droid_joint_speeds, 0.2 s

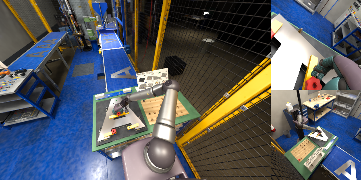R joints 36 78 56 100 132 -23 130, 496 155 91, 0 0 -100, 18 98 0, 40, tips 13 19 124, 25 74 125, 6 75 125, -10 43 56, -22 41 51. Torso joints 860. Base. Camera 20 130 897, 66 -20 -72, -29 -96 0

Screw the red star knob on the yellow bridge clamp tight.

[0.00, 0.00, 0.00, 0.00, 0.00, 0.00, 0.00, 0.47, 0.006, -0.011, 0.000, -0.003, 0.019, 0.000, 0.005, 0.016, 0.000, 0.001, -0.006, 0.021, 0.002, -0.006, 0.022, 0.000, 0.000, 0.000, 0.00]
